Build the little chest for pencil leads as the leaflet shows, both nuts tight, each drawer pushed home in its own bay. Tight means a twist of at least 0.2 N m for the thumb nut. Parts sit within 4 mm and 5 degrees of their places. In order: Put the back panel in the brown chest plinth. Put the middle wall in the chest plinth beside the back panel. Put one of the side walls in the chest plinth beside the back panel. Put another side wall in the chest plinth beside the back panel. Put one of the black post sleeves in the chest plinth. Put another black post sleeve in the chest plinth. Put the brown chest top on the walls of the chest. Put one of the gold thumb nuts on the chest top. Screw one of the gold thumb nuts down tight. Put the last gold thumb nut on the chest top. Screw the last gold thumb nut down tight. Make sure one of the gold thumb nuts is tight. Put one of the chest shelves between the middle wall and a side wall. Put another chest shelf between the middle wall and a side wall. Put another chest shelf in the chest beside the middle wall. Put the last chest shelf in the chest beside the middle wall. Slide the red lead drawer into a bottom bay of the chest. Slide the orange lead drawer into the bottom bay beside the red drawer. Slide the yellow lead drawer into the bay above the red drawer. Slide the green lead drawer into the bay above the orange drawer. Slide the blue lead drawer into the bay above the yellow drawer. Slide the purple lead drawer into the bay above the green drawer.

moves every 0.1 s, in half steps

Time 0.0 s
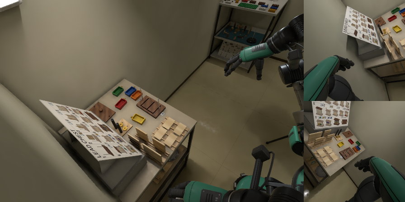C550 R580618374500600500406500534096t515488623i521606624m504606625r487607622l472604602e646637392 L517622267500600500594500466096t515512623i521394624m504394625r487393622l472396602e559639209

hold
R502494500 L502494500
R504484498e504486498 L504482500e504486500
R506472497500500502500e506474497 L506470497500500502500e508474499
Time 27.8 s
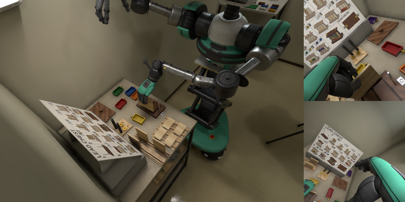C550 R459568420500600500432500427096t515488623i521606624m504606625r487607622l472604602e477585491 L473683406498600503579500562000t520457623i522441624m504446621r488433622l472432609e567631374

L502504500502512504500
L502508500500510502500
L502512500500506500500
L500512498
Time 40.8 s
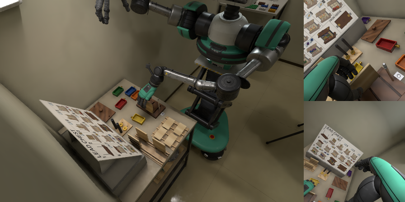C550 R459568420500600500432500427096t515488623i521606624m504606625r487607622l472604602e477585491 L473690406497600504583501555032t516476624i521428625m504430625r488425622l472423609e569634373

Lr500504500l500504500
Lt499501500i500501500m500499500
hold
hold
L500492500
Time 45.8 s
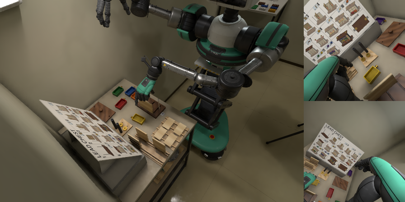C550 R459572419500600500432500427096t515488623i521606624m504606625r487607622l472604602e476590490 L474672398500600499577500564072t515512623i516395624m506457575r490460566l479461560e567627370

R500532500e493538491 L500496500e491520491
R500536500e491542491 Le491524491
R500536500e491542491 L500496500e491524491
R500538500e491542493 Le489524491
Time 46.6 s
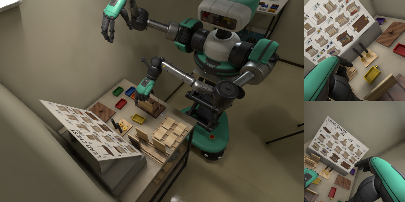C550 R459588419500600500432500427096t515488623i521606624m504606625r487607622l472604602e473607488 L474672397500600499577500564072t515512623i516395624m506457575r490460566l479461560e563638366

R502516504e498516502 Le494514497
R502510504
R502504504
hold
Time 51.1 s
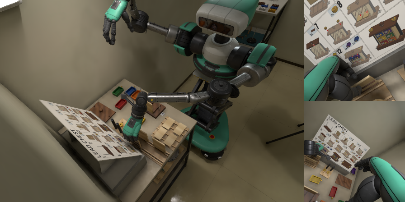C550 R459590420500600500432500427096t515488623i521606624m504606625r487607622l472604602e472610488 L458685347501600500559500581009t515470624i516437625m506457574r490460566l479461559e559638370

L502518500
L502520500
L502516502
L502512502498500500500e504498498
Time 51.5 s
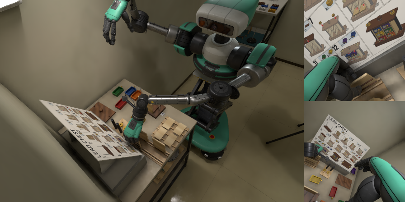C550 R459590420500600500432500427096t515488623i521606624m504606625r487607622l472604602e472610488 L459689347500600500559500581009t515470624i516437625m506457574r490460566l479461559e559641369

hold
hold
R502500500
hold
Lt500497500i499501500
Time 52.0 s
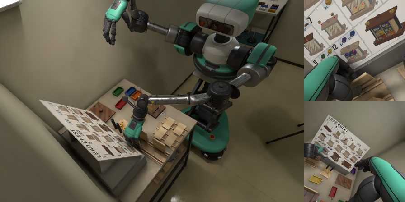C550 R459590420500600500432500427096t515488623i521606624m504606625r487607622l472604602e472610488 L459689347500600499559500581009t515470624i516437625m506457574r490460566l479461559e559640369

Lt500495500i500503500
Lt500495500
Lt500495500i500504500
Lt500495500i500503500
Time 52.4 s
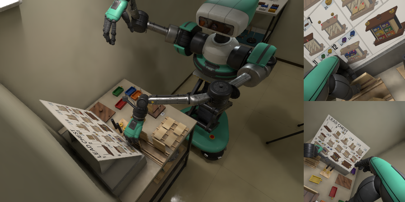C550 R459590420500600500432500427096t515488623i521606624m504606625r487607622l472604602e472610488 L459689347500600499559500581002t515465624i516440625m506457574r490460566l479461559e559640369

Lt500496500i500503500
Lt500496500i500504500
Lt500495500
Lt500499500i500501500
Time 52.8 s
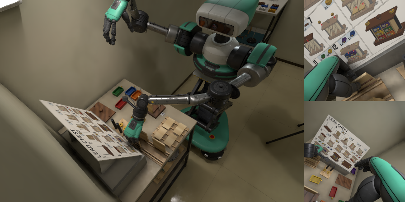C550 R459590420500600500432500427096t515488623i521606624m504606625r487607622l472604602e472610488 L459689347500600499559500581000t515461625i516442626m506457574r490460566l479461559e559640369

Lt501486494i502513495m500500498r500500499l500500499
Lt503473487i505526487m500500497r500500497l501500497
Lt505465480i507534480m500500497
Lm500500497r500500497l501499497
Lm500500497r500500497l501500497
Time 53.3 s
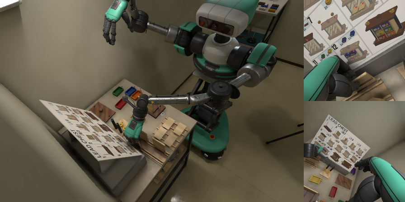C550 R459590420500600500432500427096t515488623i521606624m504606625r487607622l472604602e472610488 L459689347500600499559500581000t515458624i516444625m507456571r490460563l479461556e559640369

Lm500500497l500500498
Lm500500497r500500497l500500498
hold
Li507534480m500500497r500499497l500499498
hold
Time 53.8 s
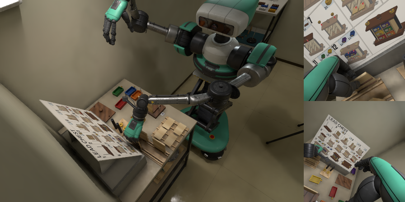C550 R459590420500600500432500427096t515488623i521606624m504606625r487607622l472604602e472610488 L459689347500600499559500581000t515458624i516444625m507456566r491460558l479460553e559640369

L500494500m500500497l500499498
L500486500m500500497r499499499
L500478502
L500474502
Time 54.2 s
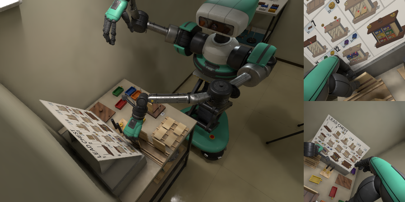C550 R459590420500600500432500427096t515488623i521606624m504606625r487607622l472604602e472610488 L459686347500600499559500581000t515458624i516444625m507456563r490459557l479459551e559639369

L502470502m500499499r500499499l500499499
L502466502
L502466504
L503468506
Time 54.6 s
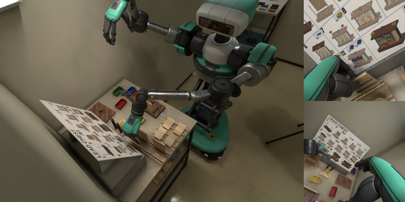C550 R459590420500600500432500427096t515488623i521606624m504606625r487607622l472604602e472610488 L459679348500600499559500581000t515458624i516444625m507455562r490458556l478458551e560636369

L502472504
L502476502
L500482502
L500488502
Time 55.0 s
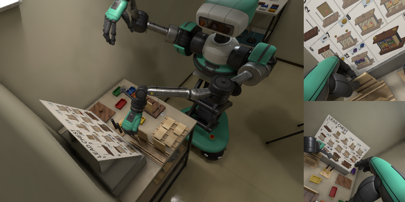C550 R459590420500600500432500427096t515488623i521606624m504606625r487607622l472604602e472610488 L459675348500600499559500581000t515458624i516444625m507455562r490458556l478458551e559634369

L500494502
hold
hold
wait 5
L500484502
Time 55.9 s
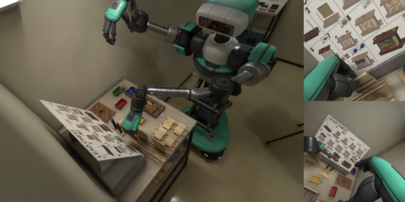C550 R459590420500600500432500427096t515488623i521606624m504606625r487607622l472604602e472610488 L459674348501600499559500581000t515458624i516444625m507455562r490458556l478458551e559633370

L500470504
L500454504
L501444506
L503440510500502500500
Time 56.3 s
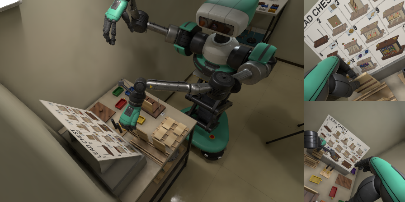C550 R459590420500600500432500427096t515488623i521606624m504606625r487607622l472604602e472610488 L459664350500600499559500581000t515458623i516444625m507455562r490458556l478458551e559629372

L504446514500506500500
L507462521500516500500
L510478533500524500500e523486471
L512488537500528500500
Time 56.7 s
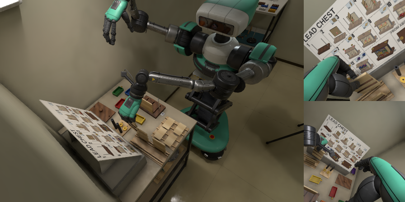C550 R459590420500600500432500427096t515488623i521606624m504606625r487607622l472604602e472610488 L461656355500600499570501572000t515458623i516444625m507455562r490458556l478458551e561625369

L513494539500530500500e528486468
L513500541502532500500
L511498541502532500500
L511498541502532500500
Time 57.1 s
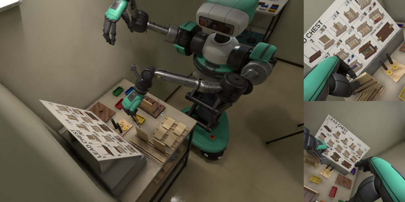C550 R459590420500600500432500427096t515488623i521606624m504606625r487607622l472604602e472610488 L463656364500600499585501553000t515458623i516444625m507455562r490458556l478458551e566624363

L511496543500532500500t505468482r500499499
L511496543500532500500
L511496543502532500500e510502487
L511498543502532500500
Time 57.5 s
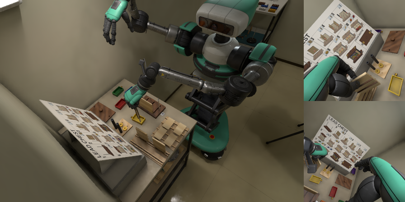C550 R459591420500600500432500427096t515488623i521606624m504606625r487607622l472604602e472610488 L466656373500600499595501531000t515458624i516444625m507455562r490457555l478458550e569625359

L511498541500532500500
L513496543500532500500
L515500544502532500500
L518500546502532500500
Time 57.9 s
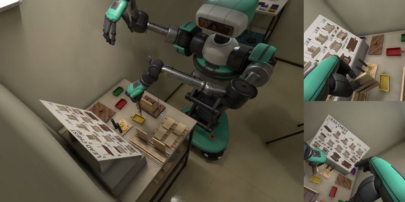C550 R459590420500600500432500427096t515488623i521606624m504606625r487607622l472604602e472610488 L469655383499600499600501507000t515458624i516444625m507455562r490457555l478458550e571627357

L520502548500532502500
L522502550500532502500e509508491
L522502550502532502500
L520502550502532502500
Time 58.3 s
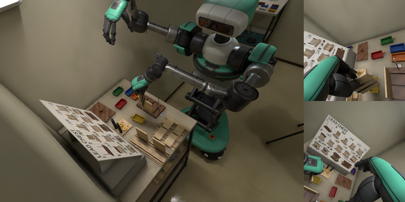C550 R459590420500600500432500427096t515488623i521606624m504606625r487607622l472604602e472610488 L473656394498600500599502483000t515458624i516444625m507455562r490457555l478458550e572629355

L520504550502532500500
L520502550502532500500
L520504550500532502500
L520502550500532502500
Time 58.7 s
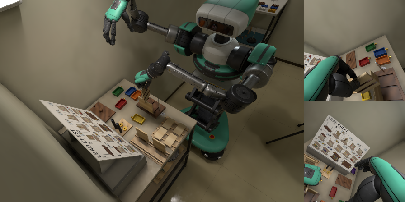C550 R459590420500600500432500427096t515488623i521606624m504606625r487607622l472604602e472610488 L477657404497600501591503460000t515458624i516444625m507455562r490457555l478458550e572633355

L520502550502532502500e495508505
L520504548502530502500
L519508544500528502500
L514526533500522500500
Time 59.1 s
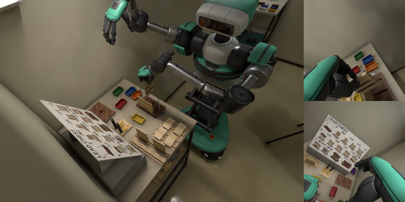C550 R459590420500600500432500427096t515488623i521606624m504606625r487607622l472604602e472610488 L481659414496600502580505441000t515458624i516444625m507455562r490457555l478458550e570635356

L506542517502512500500
L500556504
L500564496500502500500
L498566496
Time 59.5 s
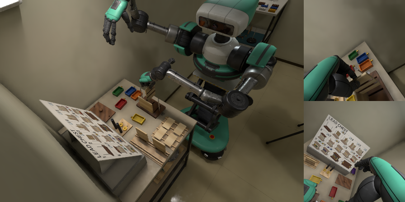C550 R459590420500600500432500427096t515488623i521606624m504606625r487607622l472604602e472610488 L482672415496600503578505437000t515458624i516444625m507455562r490457555l478458550e571642356

L496564498e506526497
L496556498
L496546497
L498532496
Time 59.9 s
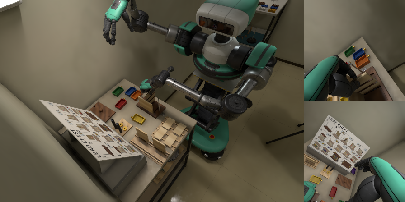C550 R459590420500600500432500427096t515488623i521606624m504606625r487607622l472604602e472610488 L480683415496600503578505437000t515458624i516444625m507455562r490457555l478458550e572648356

L500522496
L500512496
hold
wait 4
Lt506468483i508534479
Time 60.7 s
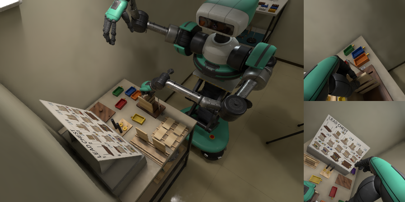C550 R459590420500600500432500427096t515488623i521606624m504606625r487607622l472604602e472610488 L480685414496600503578505437000t515458624i516444625m507455562r490457555l478458550e572649356

hold
hold
hold
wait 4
L498500498
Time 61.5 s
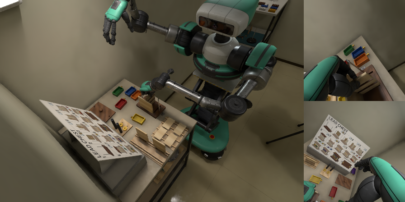C550 R459590420500600500432500427096t515488623i521606624m504606625r487607622l472604602e472610488 L480685414496600503578505437000t516458624i516444625m507455562r490457555l478458550e572649356

L496502497500502502500
L496502497
L498502496500502500500
L500500498500502500500
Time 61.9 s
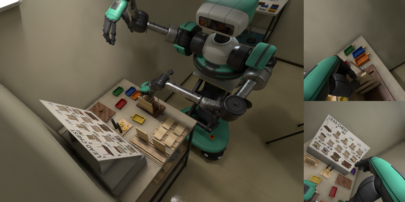C550 R459590420500600500432500427096t515488623i521606624m504606625r487607622l472604602e472610488 L479686413496600503577505436000t516458624i516444625m507455562r490457555l478458550e572650356

L500500500
L502502500
L502504500
hold
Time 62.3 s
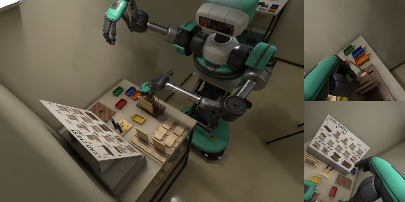C550 R459590420500600500432500427096t515488623i521606624m504606625r487607622l472604602e472610488 L480687413495600503577505436000t516458624i516444625m507455562r490457555l478458550e572650356

L500502500
L500502500
L500502500
L500502500
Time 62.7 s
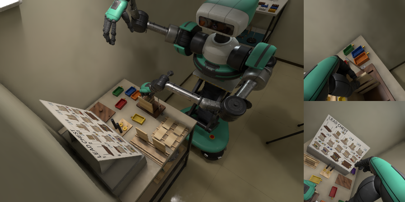C550 R459590420500600500432500427096t515488623i521606624m504606625r487607622l472604602e472610488 L479687413495600503577505436000t516458624i516444625m507455562r490457555l478458550e572651356

hold
L502500500
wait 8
L500500500
L500502500
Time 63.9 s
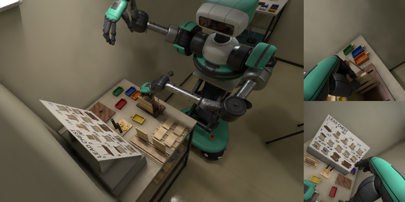C550 R459590420500600500432500427096t515488623i521606624m504606625r487607622l472604602e472610488 L480688413495600503577505436000t516458624i516444625m507455562r490457555l478458550e572651356

L500504500
L500504500
L498504500
L498506500
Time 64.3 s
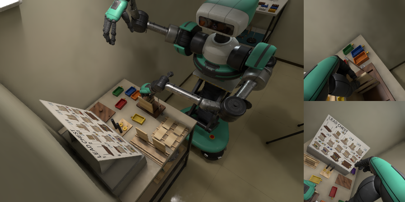C550 R459590420500600500432500427096t515488623i521606624m504606625r487607622l472604602e472610488 L479689413495600503577505436000t516458624i516444625m507455562r490457555l478458550e572651356

L500504502
L502502502
L502502502
L502504500
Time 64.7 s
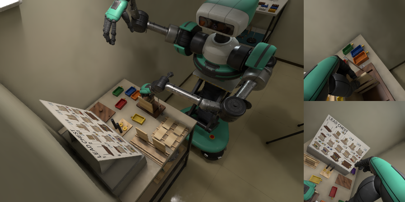C550 R459590420500600500432500427096t515488623i521606624m504606625r487607622l472604602e472610488 L479689413495600503577506436000t516458624i516444625m507455562r490457555l478458550e572652356

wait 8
L500502500t503481492i504520491
L500500500t500498499i500502499
Lt500501500i500499500
L500500500t500501500i500499500
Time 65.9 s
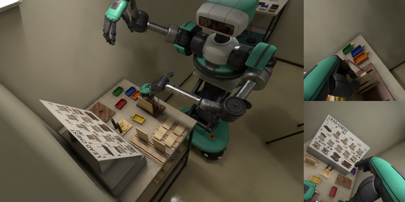C550 R459590420500600500432500427096t515488623i521606624m504606625r487607622l472604602e472610488 L479689413495600503577505436000t515461624i516442625m507455562r490457555l478458550e572652356

L500498500t500502500i500499500
L500496500i500498500
L500486500t500510500i499492500m500500502r500501502l500500502
L502474500m500501507r500502506l500501503
L502464500i499495500m500501505r500501504l501502506
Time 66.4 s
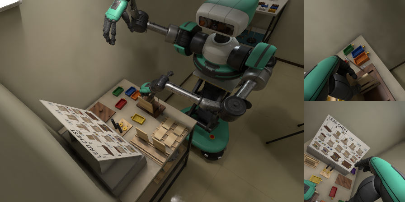C550 R459590420500600500432500427096t515488623i521606624m504606625r487607622l472604602e472610488 L479686413495600503577505436007t515468624i515436625m507456565r490458558l478459552e572651356

L502460500i499500500m500503505r500501507l500501503e498476498
L500464502i500501500m500502504l501502503
L500474500r500501505l501501503
L500486500l501501503
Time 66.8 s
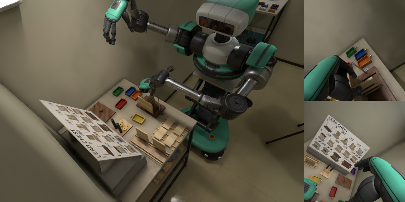C550 R459590420500600500432500427096t515488623i521606624m504606625r487607622l472604602e472610488 L480679413495600503577505436010t515471624i515435625m507458571r490460565l479461557e571647356

Lm499499502
Ll500500501
Ll500500501
Lm500499502
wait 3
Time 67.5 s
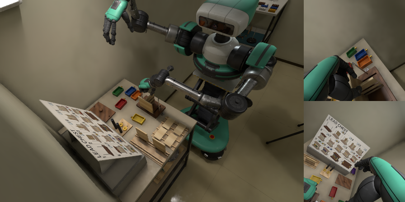C550 R459590420500600500432500427096t515488623i521606624m504606625r487607622l472604602e472610488 L480679413495600503577505436010t515471624i515435625m506457574r490460566l479461559e571646356

hold
L499494494500494498500
L498486484498488498500
L495480474498480496500
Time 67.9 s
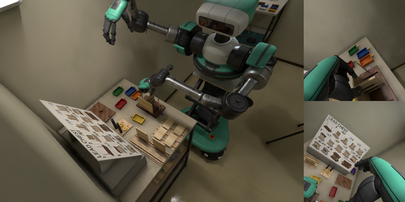C550 R459590420500600500432500427096t515488623i521606624m504606625r487607622l472604602e472610488 L479677411496600502581504441010t515471624i515435625m506457574r490460566l479461559e572645355

L494476468495474495500
L496480464497470494500
L496486462498468496500
L495494460498466498500
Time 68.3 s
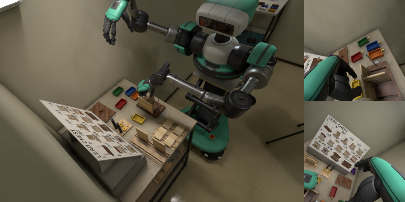C550 R459590420500600500432500427096t515488623i521606624m504606625r487607622l472604602e472610488 L478673403500600500592500461010t515471624i515435625m506457574r490460566l479461559e573641354

L495498460500466500500e513482488
L495500460500468500500
L495502458498468500500
L497502458500468500500
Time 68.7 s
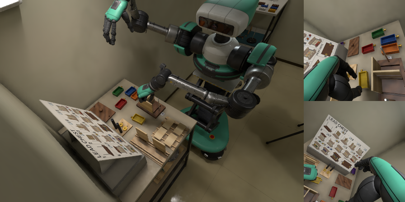C550 R459590420500600500432500427096t515488623i521606624m504606625r487607622l472604602e472610488 L477674394500600499599500485010t515471624i515435625m506457574r490460566l479461559e575638352

L497502458500468500500
L497502458500468500500
L497502458498468500500
L497502458498468500500
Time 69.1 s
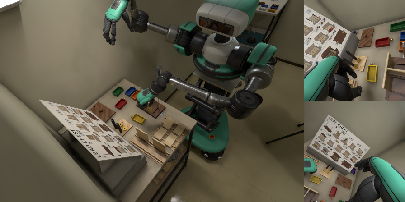C550 R459590420500600500432500427096t515488623i521606624m504606625r487607622l472604602e472610488 L476674385500600499600500510010t515471624i515435625m506457574r490460566l479461559e577637351

L497502458500466500500
L497502460500466500500
L495502460500468500500
L496502462498468500500e496488502
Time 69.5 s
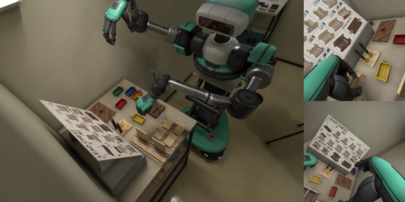C550 R459590420500600500432500427096t515488623i521606624m504606625r487607622l472604602e472610488 L475675376500600500594500534010t515471624i515435625m506457574r490460566l479461559e577636351

L496502462498468500500
L498500464500468500500
L498500462500468500500
L498504462500468500500
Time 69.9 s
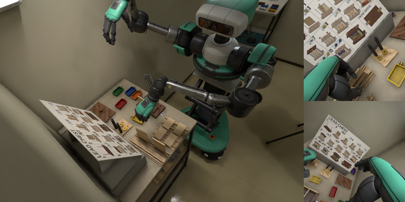C550 R459590420500600500432500427096t515488623i521606624m504606625r487607622l472604602e472610488 L475675368500600500584500553010t515471624i515435625m506457574r490460566l479461559e576634352

L498504462498468500500
L499506460498468500500
L497510458500468500500
L495524458500472500500e489502511
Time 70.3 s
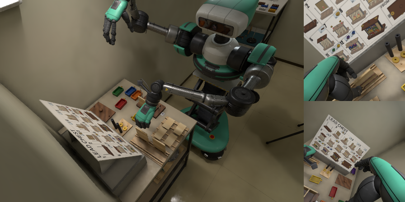C550 R459590420500600500432500427096t515488623i521606624m504606625r487607622l472604602e472610488 L474678358500600500567500574010t515471624i515435625m506457574r490460566l479461559e574635353

L493536461498476500500
L495540472498484500500
L497542488500492500500
L498532496
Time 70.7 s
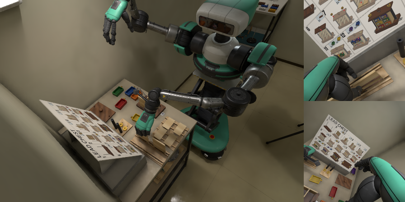C550 R459590420500600500432500427096t515488623i521606624m504606625r487607622l472604602e472610488 L472686353500600500559500581010t515471624i515435625m506457574r490460566l479461559e572638355

L500524500
L502512500
L502504500
hold
hold
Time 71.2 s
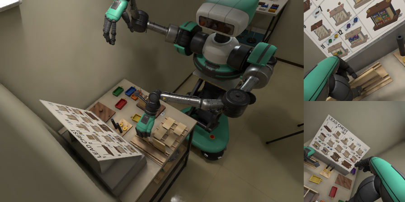C550 R459590420500600500432500427096t515488623i521606624m504606625r487607622l472604602e472610488 L473689353500600500559500581010t515471624i515435625m506457574r490460566l479461559e572639355

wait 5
Lt500499500i500502500
Lt500496500i500505500
hold
Lt500496500i501505500
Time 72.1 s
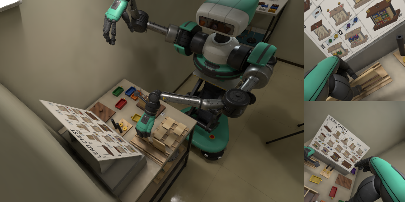C550 R459590420500600500432500427096t515488623i521606624m504606625r487607622l472604602e472610488 L473689353500600500559500581005t515468624i515439625m506457574r490460566l479461559e572639355

Lt500497500i501505500
Lt500497500i501505500
Lt500497500i500505500
Lt499496500i500505500
